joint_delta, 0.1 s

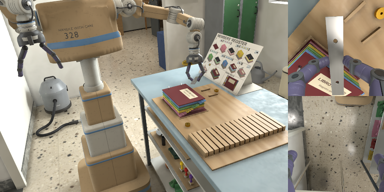R joints 126 8 -126 61 -84 45 44, 469 -217 395, 0 0 -100, 0 100 0, 126, tips 0 -74 146, 0 74 147. L joints 14 74 -20 86 -74 -11 -45, 321 552 109, 17 -6 -98, 67 74 7, 18, tips 0 18 146, 0 -16 146. Torso joints 653. Base. Camera 1420 -110 679, -85 26 -46, 34 93 -10

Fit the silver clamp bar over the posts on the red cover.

R500498498497500502498500 L518538448633504501490485t500485493i500523490 B500500500
